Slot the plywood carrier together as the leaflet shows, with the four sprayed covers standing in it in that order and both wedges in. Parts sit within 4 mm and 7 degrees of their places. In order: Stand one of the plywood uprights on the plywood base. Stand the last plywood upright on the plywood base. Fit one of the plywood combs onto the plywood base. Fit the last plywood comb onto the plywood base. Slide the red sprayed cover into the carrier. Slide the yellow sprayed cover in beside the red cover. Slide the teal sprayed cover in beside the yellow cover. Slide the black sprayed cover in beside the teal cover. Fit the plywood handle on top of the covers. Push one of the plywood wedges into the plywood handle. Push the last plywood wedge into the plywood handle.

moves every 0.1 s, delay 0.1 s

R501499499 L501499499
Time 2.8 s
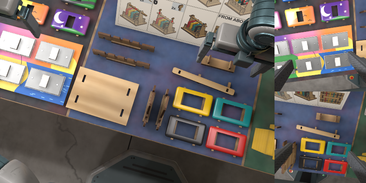C578 R562694306500600500596500473128e634656272 L423701334500600500596500473128e369671280

B498505500
B492516500
R498499498 B485530500
B480539500
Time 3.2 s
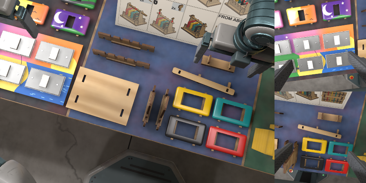C578 R558695305499600500596500473128e631656272 L420701333499600500596500473128e366671279

B480540500
B484532500
B491518500
hold
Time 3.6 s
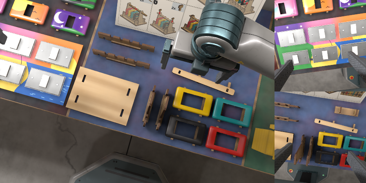C578 R538694301501600500596499473128e613655268 L399702329501600500596499473128e348671276

hold
hold
hold
hold
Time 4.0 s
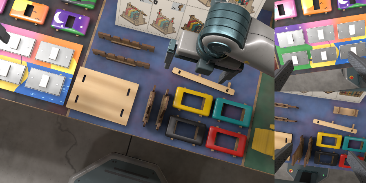C578 R541694302500600500596500473128e613656267 L402701330500600500596500473128e347671276

L498499498
hold
hold
hold
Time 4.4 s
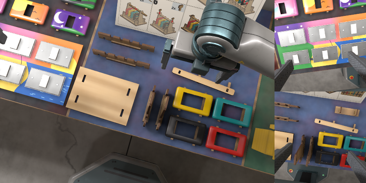C578 R540694302500600500596500473128e612656268 L401701330500600500596500473128e347671275

hold
hold
R509500493500500500460e509495492 L509500496500500500460
R520502486500500500460e520488481 L521500492500500500460
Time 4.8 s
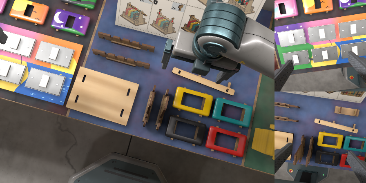C578 R540694302500600500596500473128e612656268 L401701330500600500596500473128e347671276

R536503475500500500460e537476462 L539502485500500500460
R548504466500500500460e546475449 L553502480500500500460e516491520
R554504462500500501460e548487446 L562503476500500500460e521488525
R552505463500500501481e544502451 L565504475500500500474e526487528
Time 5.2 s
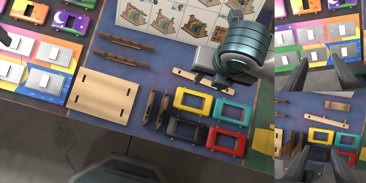C578 R553696293501600500596500473038e623649256 L415703325500600500596500473047e350670280

R544505470 L565505475e529483530
R535504476 L564505476e534482532
R525502483 L565505476e540484535
R517501488 L566505475e545487537
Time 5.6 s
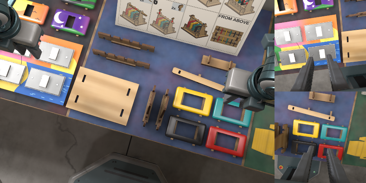C578 R568698283499600500596501473030e637650240 L438705316499600500596501473030e360664290

L567505475e549488537
L567505475e553488536
L567505475
L566505476
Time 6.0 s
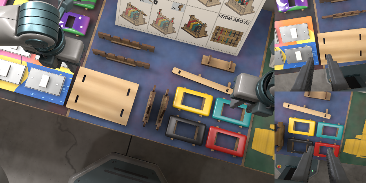C578 R571698281500600500596500473030e640651236 L462707308499600500596501473030e377659303

R500499498 L566505476500501499500
L565505477
L565505476
L564505476
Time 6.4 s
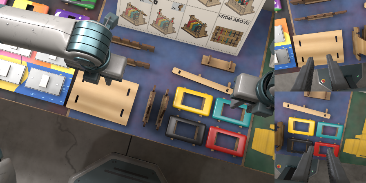C578 R571698280500600500596500473030e640651236 L485709299499600500596501473030e400655314

L561505477
L556505479
L547503482
L538502485e541496501
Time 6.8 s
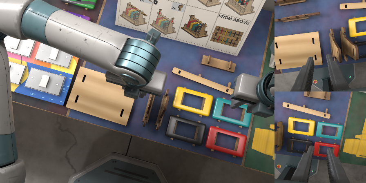C578 R571698280500600500596500473030e640651236 L507711292499600500596501473030e425652318

L525501490
L516501494
L507500496
hold
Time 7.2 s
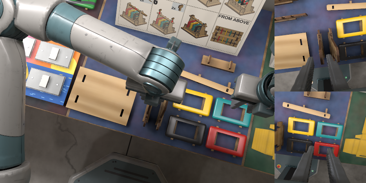C578 R571698280500600500596500473030e640651236 L516711288500600500596501473030e437651319

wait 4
R498498499 L498499499
hold
hold
hold
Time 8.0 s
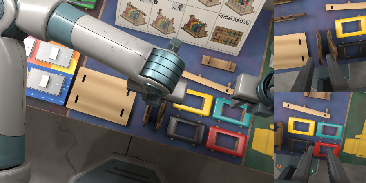C578 R571698280500600500596500473030e640651236 L516711288500600500596500473030e437651319

L499506500
L499515500
L499530500
L499541499
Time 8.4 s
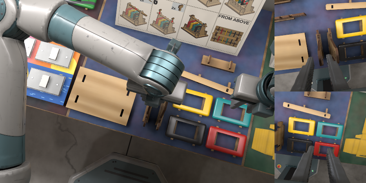C578 R571698280500600500596500473030e640651236 L516716288500600500596500473030e438654319

L499548499
L499549499
L499544499
L499537499
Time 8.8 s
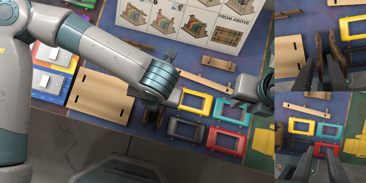C578 R571698280500600500596500473030e640651236 L516732288500600500596500473030e438662321

L499526499
L499516499
L499508499
L499502500500500500470
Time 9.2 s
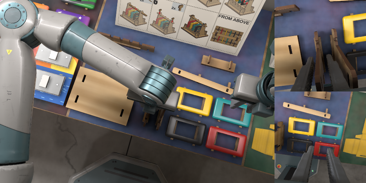C578 R571698280500600500596500473030e640651236 L516741288500600500596500473030e439670322

hold
L499499500
hold
L499498499
L499493499
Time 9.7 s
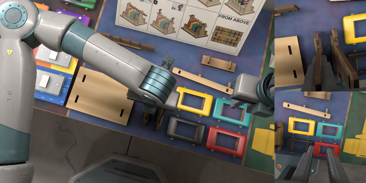C578 R571698280500600500596500473030e640651236 L516741288500600500596500473006e439670322

R498499499 L498485499
R492501499 L494476500
R484503500 L487470502
R470508502 L471477507
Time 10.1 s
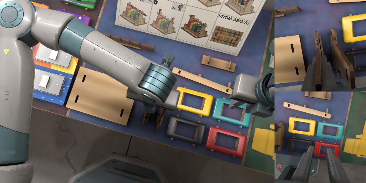C578 R570698280500600500596500473030e639651236 L515736288500600500596500473006e438668322

R457512504 L455488511e450493497
R447515505 L441500514500501500500
R443515505e465496541 L434505516
R443515505e462496540 L432507516
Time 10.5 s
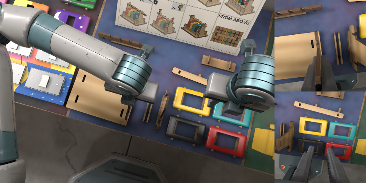C578 R555703282500600500596500473030e632650246 L499732293501600500596500472006e422664321

R446515505 L433507515500501501500
R451514504 L437507514
R457513503 L442506513
R465511502 L451505511
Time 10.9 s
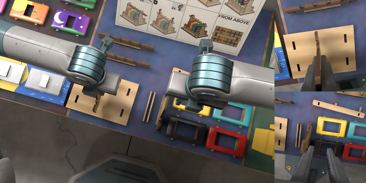C578 R536708284500600500596499473030e618649260 L476735299501600500596500471006e395668314

R472509501 L460503509
R481506500 L472502506
R489503500 L483500504
R495501499 L492500502
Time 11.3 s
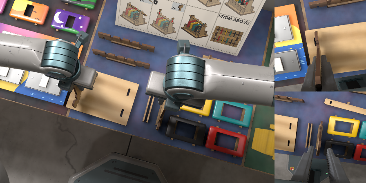C578 R526711285500600500596500473030e610650268 L462737302500600500596500471006e379671306

hold
R500499499 L500499499
hold
hold
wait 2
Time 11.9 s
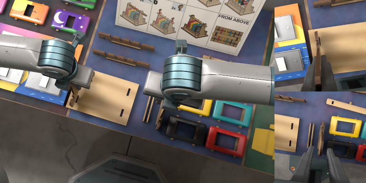C578 R525711285500600500596500473030e608650269 L461737302500600500596500471006e376671304

R502499498 L502498499
hold
R502499498
hold
L501499498
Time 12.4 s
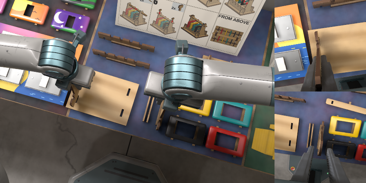C578 R526711285500600500596500473030e609650268 L461736302500600500596500471006e377671305

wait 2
R501502499 L500502499
R501505499 L498504500
R501512499e501506501 L498505500
R501519499 L499505500
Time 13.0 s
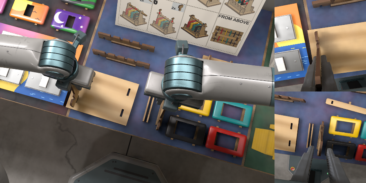C578 R526712285500600500596500473030e609651268 L461737302500600500596500471006e377672305

R501525499
R502530499 L502502499
R501532499
R501533499 L503502499
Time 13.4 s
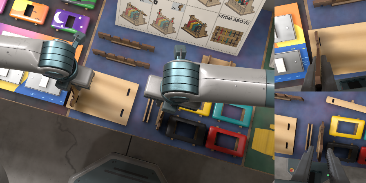C578 R526720285500600500596500473030e609655269 L461738303500600500596500471006e376673305

R500531499 L504502499
R500530499 L505502498
R500527499e499517503 L505503498
R500523499e500513502 L504502498
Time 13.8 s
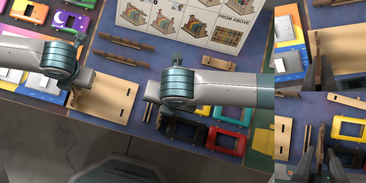C578 R526732285500600500596500473030e610663271 L461739303499600500596501471006e377673305

R501518499 L502501498
R501514499 L501502498
R501510499 L500503499
R501506499 L500504499
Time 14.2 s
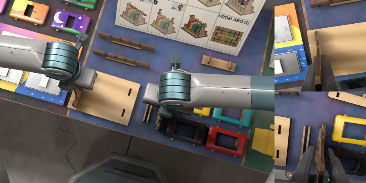C578 R526740285500600500596500473030e610667272 L462740302500600500596500471006e378673306

hold
hold
hold
R500499499500501500470 L500500499500501500524
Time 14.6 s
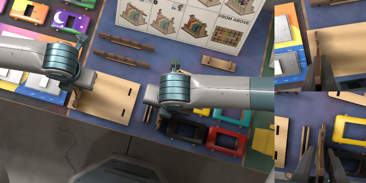C578 R526741285500600500596500473030e610669272 L462741302500600500596500471006e378674306

hold
L500500499500500500500
hold
L501495499
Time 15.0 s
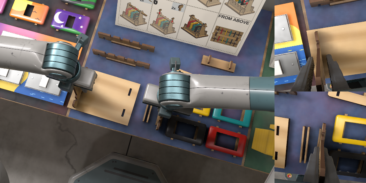C578 R526741285500600500596500473006e610669272 L462741302500600500596500471030e378674305

L501487499e500490500
L501473499
L500457499
L501444499
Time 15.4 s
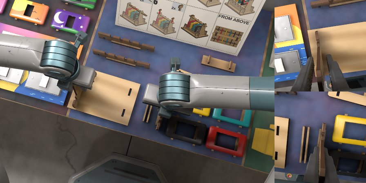C578 R526741285500600500596500473006e610669272 L462736302500600500596500471030e378671305

L501437499
L504442501500504500500
L509455507500510500500
L516475515500519501500
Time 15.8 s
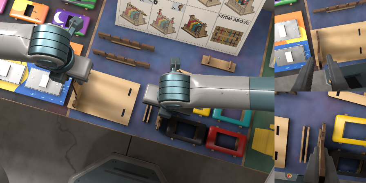C578 R526741285500600500596500473006e610669272 L463715303501600500595500468030e378660304

L523497525500529501500e525501515
R501497499 L529514531500536501500
R501492499 L532523534500539500500
R500483499 L533525535500541500500
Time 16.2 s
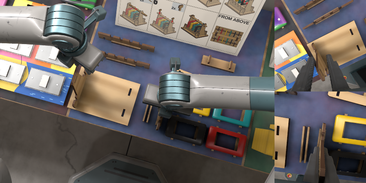C578 R526741285500600500596500473006e610668272 L471714312500600500578500437030e386659309

R498474499 L533525535501541500500
R492473501 L533525535501541499500
R482480503 L533524535501541499500
R472492505 L531524536501540499500e532515512
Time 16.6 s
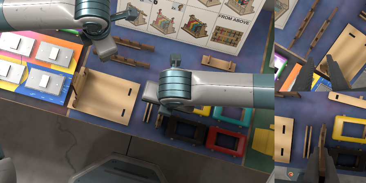C578 R524732286500600500596500472006e607663273 L484724326500600499531499405030e401668316

R464501507 L530523535502539499500
R460506507500501500500 L527520531502535499500
R459508507 L524517525502529500500
R461508507501501500500e464502516 L519512519502522500500
